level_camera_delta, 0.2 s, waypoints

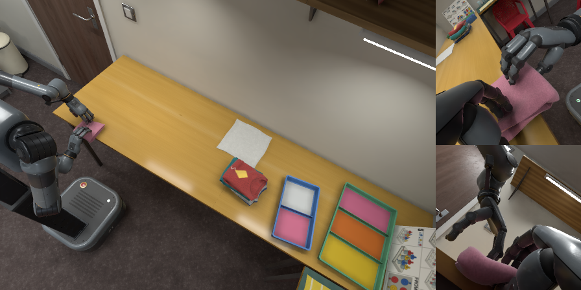R -620 1270 771, 37 38 85, 15 -93 35, 26, tips 17 26 123, 25 69 124, 6 69 124, -15 69 121. L -661 1263 859, -8 100 4, -89 -9 44, 64, tips 17 -7 123, 27 -87 125, 6 -87 124, -16 -87 121. Base. Camera 2115, 10 86 50, 99 -11 0

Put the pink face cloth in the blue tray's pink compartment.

R499504498500500500486t500507500i500493501m500494500r501495500 L500501500500500500501t500500500i500499500m500500500r500500500 B500500500
